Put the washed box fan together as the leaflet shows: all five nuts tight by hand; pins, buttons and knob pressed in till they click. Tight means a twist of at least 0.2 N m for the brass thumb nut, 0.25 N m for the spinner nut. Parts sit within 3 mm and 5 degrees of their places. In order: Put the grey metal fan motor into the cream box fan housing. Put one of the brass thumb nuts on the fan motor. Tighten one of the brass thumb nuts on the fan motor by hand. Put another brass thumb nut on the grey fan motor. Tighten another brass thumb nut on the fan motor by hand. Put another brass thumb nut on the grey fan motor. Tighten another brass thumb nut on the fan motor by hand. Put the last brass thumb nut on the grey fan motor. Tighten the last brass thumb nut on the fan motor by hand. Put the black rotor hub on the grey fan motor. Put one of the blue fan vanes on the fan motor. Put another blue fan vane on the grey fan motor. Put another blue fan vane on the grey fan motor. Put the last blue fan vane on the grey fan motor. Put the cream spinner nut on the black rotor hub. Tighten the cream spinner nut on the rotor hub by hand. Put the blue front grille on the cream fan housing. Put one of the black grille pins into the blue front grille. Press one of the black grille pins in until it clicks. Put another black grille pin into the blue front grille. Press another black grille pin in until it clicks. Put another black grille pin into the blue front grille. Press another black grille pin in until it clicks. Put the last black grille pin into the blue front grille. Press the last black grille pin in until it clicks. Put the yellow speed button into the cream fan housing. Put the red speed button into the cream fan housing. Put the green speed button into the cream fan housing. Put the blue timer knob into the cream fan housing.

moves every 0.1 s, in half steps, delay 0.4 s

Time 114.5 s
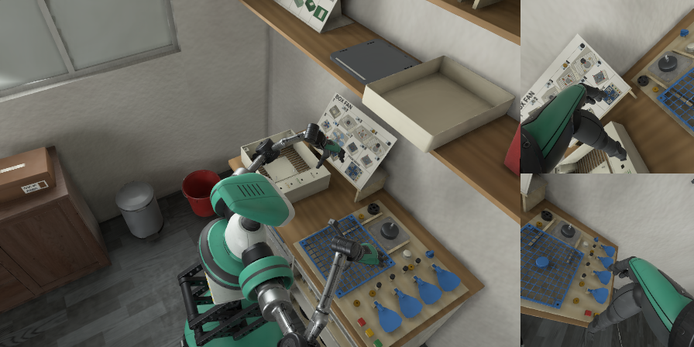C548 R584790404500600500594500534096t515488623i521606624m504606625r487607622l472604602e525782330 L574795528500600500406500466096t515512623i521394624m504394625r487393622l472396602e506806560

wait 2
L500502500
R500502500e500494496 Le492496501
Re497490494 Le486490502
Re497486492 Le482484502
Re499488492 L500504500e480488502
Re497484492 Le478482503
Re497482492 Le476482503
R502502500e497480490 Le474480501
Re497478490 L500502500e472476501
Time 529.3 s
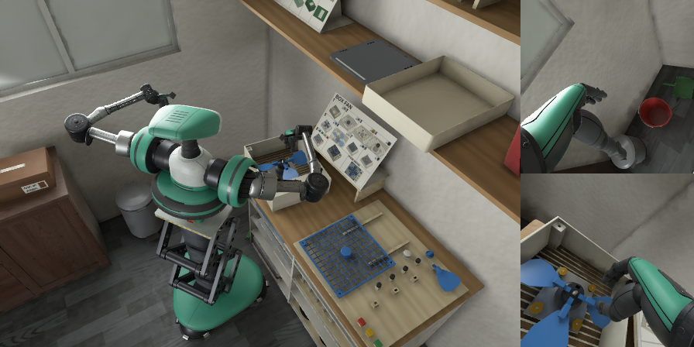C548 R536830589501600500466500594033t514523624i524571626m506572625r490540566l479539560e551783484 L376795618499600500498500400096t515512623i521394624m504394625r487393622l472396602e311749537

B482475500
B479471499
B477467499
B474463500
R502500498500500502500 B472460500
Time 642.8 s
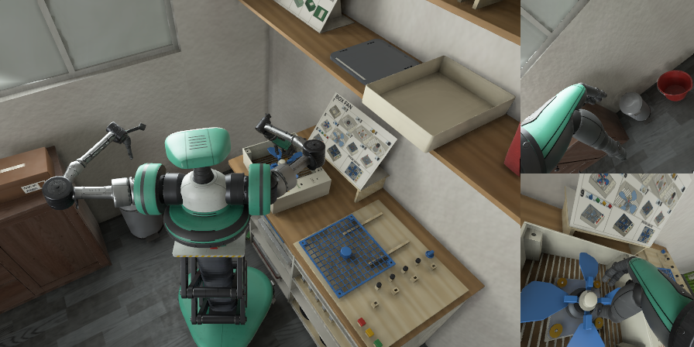C548 R529832583501600501600499506042t515518624i524575625m506575625r490541565l478539559e556769516 L346795552500600499541499409096t515512623i521394624m504394625r487393622l472396602e321750451

R566498415500428498500t501495500i500505500m500505500
R558500429500438498500t501498500i500502500m500502500
R546500446500454500500t500496500i500504500m500503500
R532500464500468500500t500498500i500502500
R518500484500484500500
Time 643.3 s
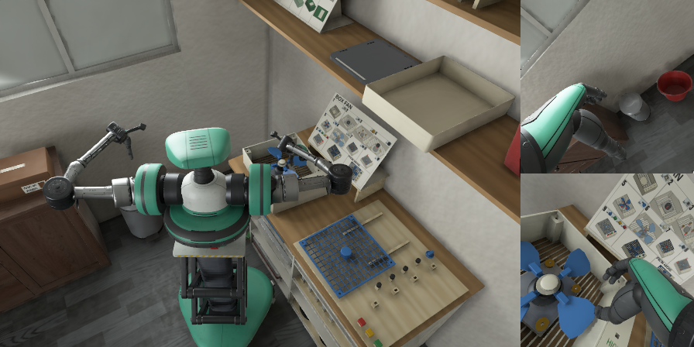C548 R548830559500600501567499574054t515512625i524581625m506581625r490541565l478539559e574767472 L346794552500600499541500409096t515512623i521394624m504394625r487393622l472396602e321750451

hold
R502500500500500500500
hold
B500500499
B500500492
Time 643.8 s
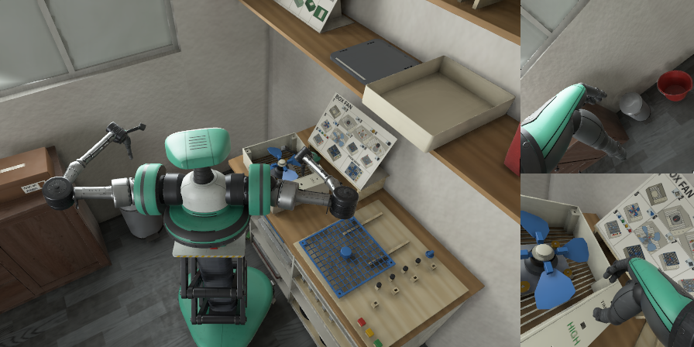C548 R554831553500600502551499586058t515510625i524583625m506583625r490541565l478539559e573766453 L346795552500600499541500409096t515512623i521394624m504394625r487393622l472396602e321750451

B499500478
R500500500 B498501462
B498501448
B498501438
B497501432
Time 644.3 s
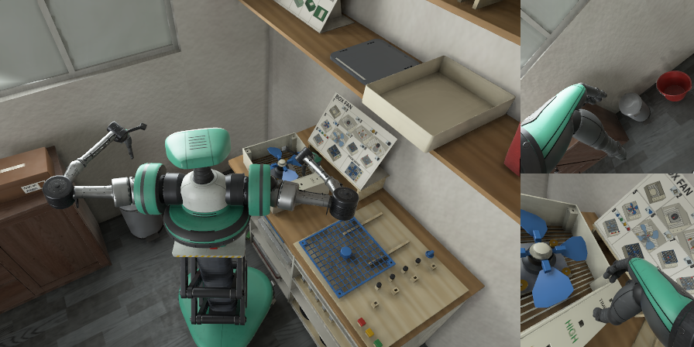C548 R557831549500600501554499584058t515510625i524583625m506583625r490541565l478539559e572766448 L349795555500600499538500408096t515512623i521394624m504394625r487393622l472396602e321750455

B497502430
B497502432
B498501438
B498501448
B498501461
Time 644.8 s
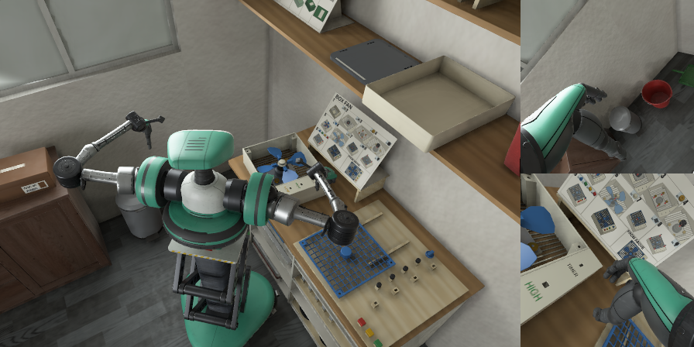C548 R573831520500600502571499570058t515510625i524583625m506583625r490541565l478539559e566766419 L372795573499600499516500401096t515512623i521394624m504394625r487393622l472396602e322750482

B499500476
hold
hold
hold
hold
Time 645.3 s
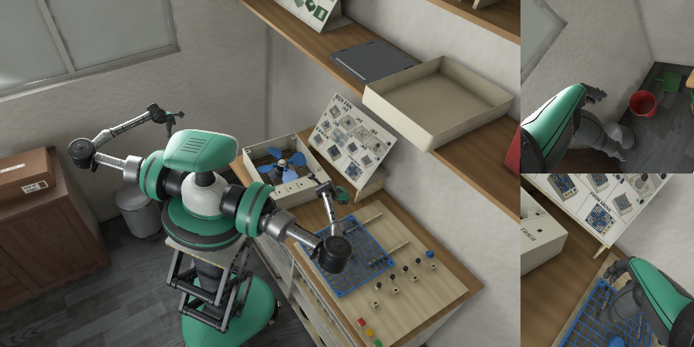C548 R581831496501600502582499557058t515510625i524583625m506583625r490541565l478539559e556766398 L392795583499600500499500400096t515512623i521394624m504394625r487393622l472396602e327750502

R505498477500484500500
R513498454500468500500
R514498436498456500500e440472437
R515496426498448502500e439444447
R519496423498444502500e447428464
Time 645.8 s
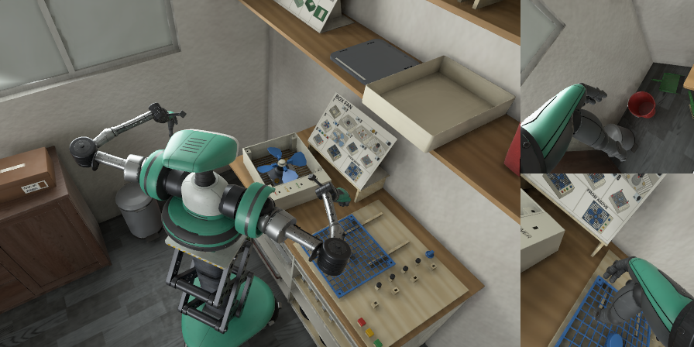C548 R582831495500600501580499560058t515510625i524583625m506583625r490541565l478539559e555766395 L392795583499600499499499400096t515512623i521394624m504394625r487393622l472396602e327750502

R522498431500448500500e461442479
R522504435500452498500
R520506435500454500500
R518524435500452500500
R518550433500450500500
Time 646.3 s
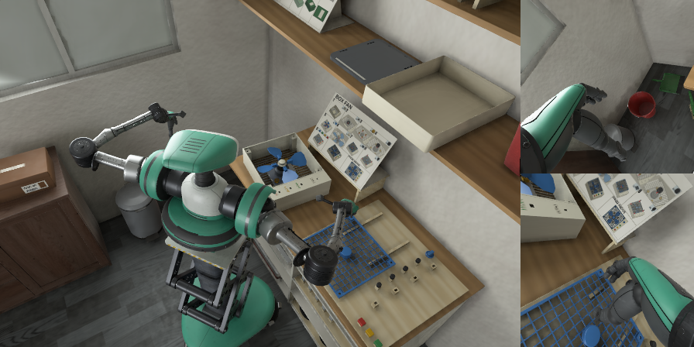C548 R587830475500600500541500591058t515510625i524583625m506583625r490541565l478539559e541754384 L392795583499600500499500400096t515512623i521394624m504394625r487393622l472396602e327750502

R516574446500458500500
R510588469500474500500
R504582485500488500500
R502562496
R500538500
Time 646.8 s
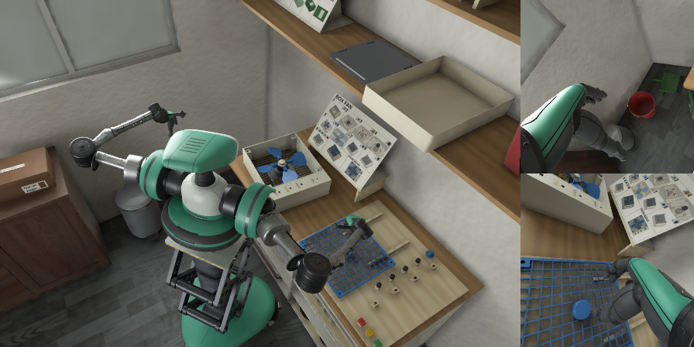C548 R591840459500600500505500600058t515510625i524583625m506583625r490541565l478539559e538762381 L392795583499600500499500400096t515512623i521394624m504394625r487393622l472396602e327750502

hold
hold
R500498500
hold
R500510498500500496500
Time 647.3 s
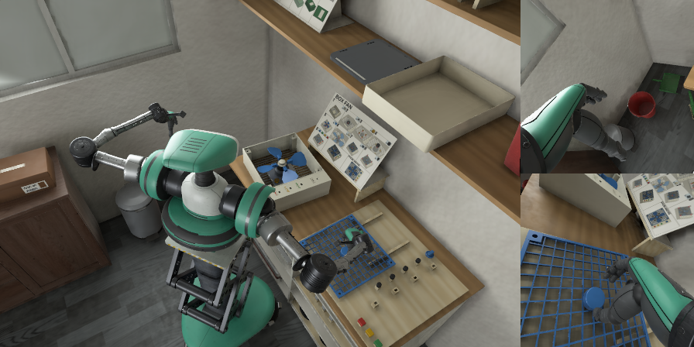C548 R592855458500600500500500600058t515510625i524583625m506583625r490541565l478539559e542767383 L392795583499600500499500400096t515512623i521394624m504394625r487393622l472396602e327750502

R502530496501500492500
R502542496503500492500e498524500
R502544498
R502532498
R500514500
hold
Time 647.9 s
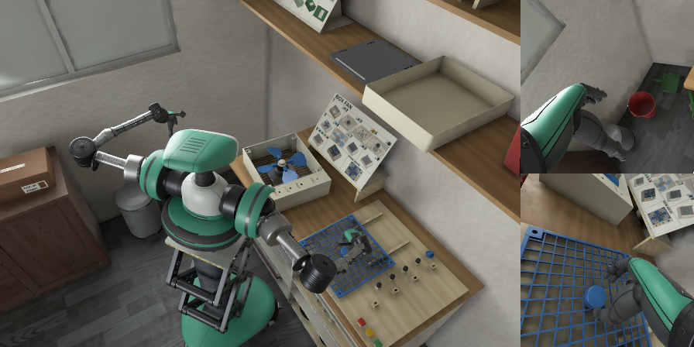C548 R592859457503600501500499600058t515510625i524583625m506583625r490541565l478539559e542769383 L392795583499600500499500400096t515512623i521394624m504394625r487393622l472396602e327750502

hold
hold
hold
Rt500503500i500497500m500497500
Rt500505500i500495500m500495500
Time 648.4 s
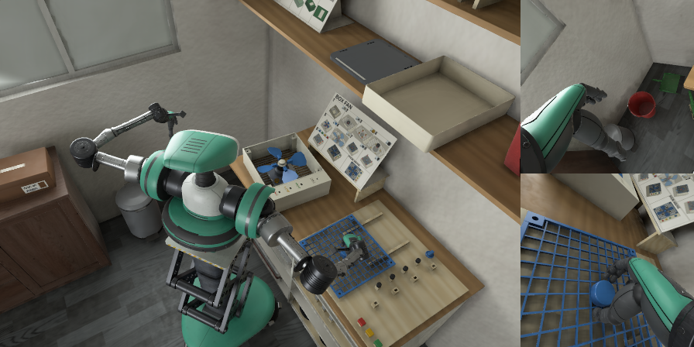C548 R592864457504600501500499600058t515510625i524583625m506583625r490541565l478539559e543771384 L392795583499600500499500400096t515512623i521394624m504394625r487393622l472396602e327750502

Rt500505500i500495500
Rt500504500i500495500m500495500
Rt500504500i500495500m500495500
Rt500504500i500495500m500495500
Rt500504500i500495500m500495500
Rt499500500i500499500m501500500
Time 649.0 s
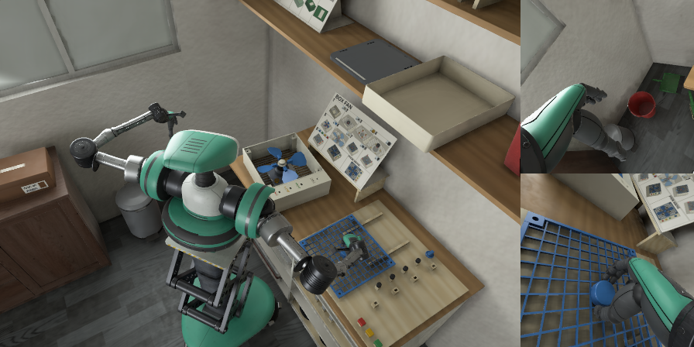C548 R592864457504600501500499600046t515516625i524577625m506577625r490541565l478539559e543771384 L392795583499600500499500400096t515512623i521394624m504394625r487393622l472396602e327750502

Rt501513498i499494499m500495499r500500499l501500499
Rt502527493i499488497m500489496r500500497l501500497
Rt503536488i498483495m499483494
Rt503534489r500500497l501500497
Rt503535488i498481495m499482494r500500497
Rl500500498
Rm500482494r500500497l500500498
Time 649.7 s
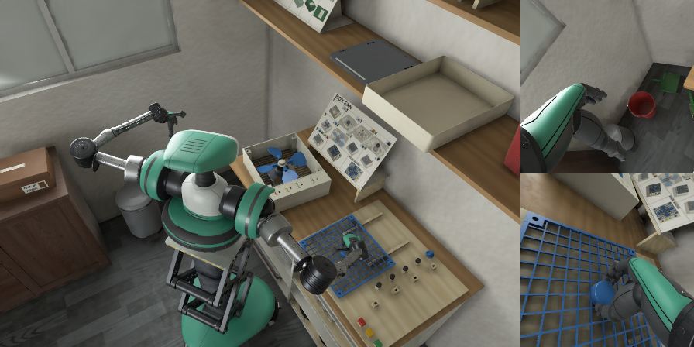C548 R592864457504600501500499600038t515520624i524573625m506573625r490541563l479539557e543771384 L392795583499600500499500400096t515512623i521394624m504394625r487393622l472396602e327750502

hold
Rr500501497l500501498
R500496500
R500478500
R500454500r499501499l500501499
R498432500
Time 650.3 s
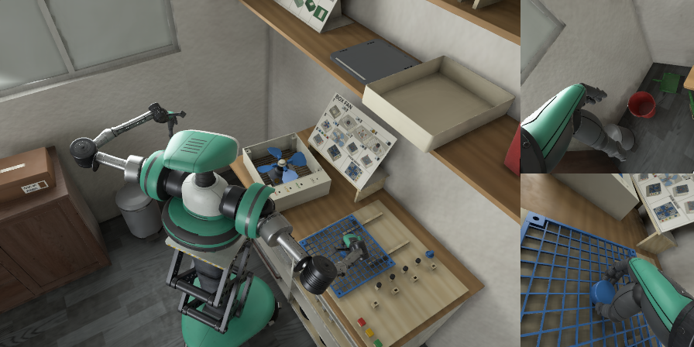C548 R592864457504600501500499600038t515520624i524573625m506573625r490541558l479540553e543771384 L392795583499600500499500400096t515512623i521394624m504394625r487393622l472396602e327750502

R496416500
R493408509r500501499l500501499
R489408522
R477418543
R468430564
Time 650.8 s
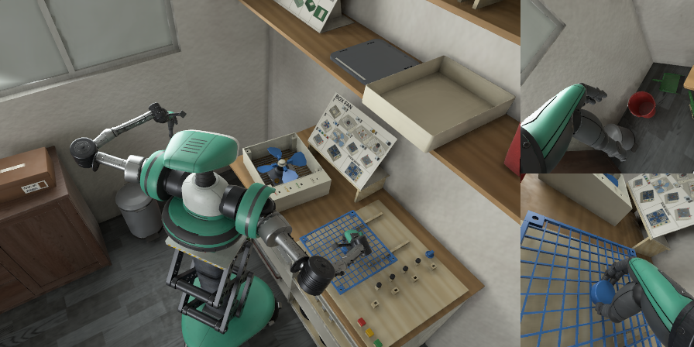C548 R592848457505600501500499600038t515520624i525573625m506573625r490542557l478541552e539766381 L392795583499600500499500400096t515512623i521394624m504394625r487393622l472396602e327750502

R458452584498502502500
R450474599
R445490609500502502500
R443496612
R443498612500502500500
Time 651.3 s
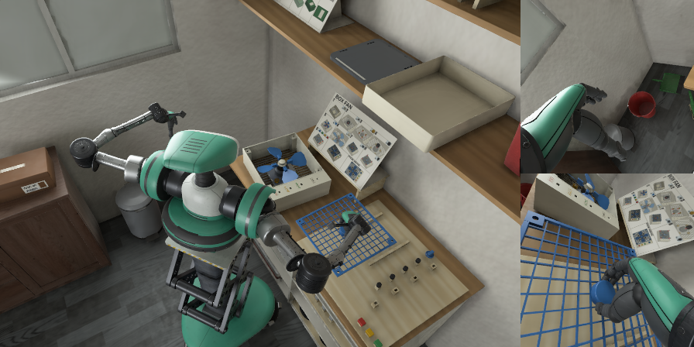C548 R585831470504600501501499600038t515520624i525573625m506573625r490543556l478542551e539759382 L392795583499600500499500400096t515512623i521394624m504394625r487393622l472396602e328750502

R443498610500504500500
R445498609
R445498611502502502500
R445498611502504502500
R443498612
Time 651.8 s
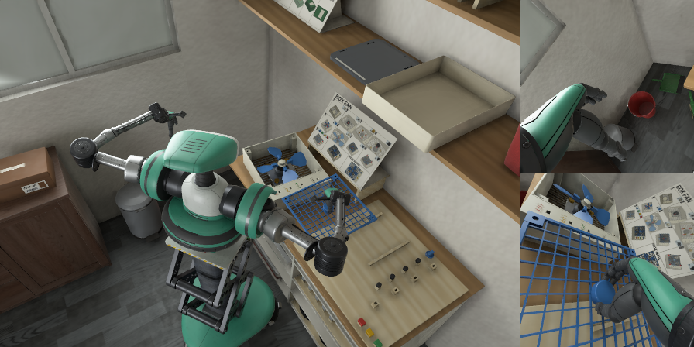C548 R568830503503600500503500600038t515520624i525573625m506573625r490543556l478542551e555759397 L392795583499600500499500400096t515512623i521394624m504394625r487393622l472396602e328750502

R445496611e540538612
R445496609502502500500e528530615
R445496609502502500500t504535488i497481495e517526621
R445500609500502502500
R445498611500504502500
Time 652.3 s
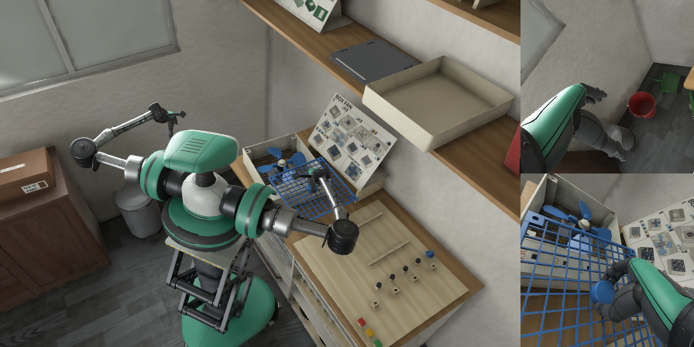C548 R555830530502600500504500600038t515520624i525573625m506573625r490543556l478542551e569770423 L392795583499600500499500400096t515512623i521394624m504394625r487393622l472396602e327750502

R445498611
R445498611500502500500
R447498609
R450504599502502500500e458506602
R458514584502502500500
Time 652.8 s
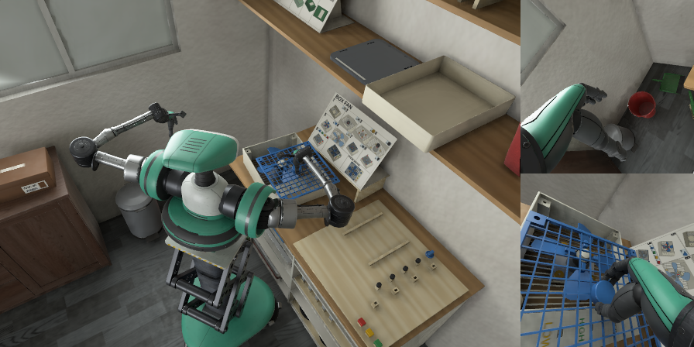C548 R538830563501600500506500600038t516520624i524573625m506573625r490543556l478542551e569777457 L392795583499600500499500400096t515512623i521394624m504394625r487393622l472396602e327750502

R476526553
R492534521
R502522504
hold
hold
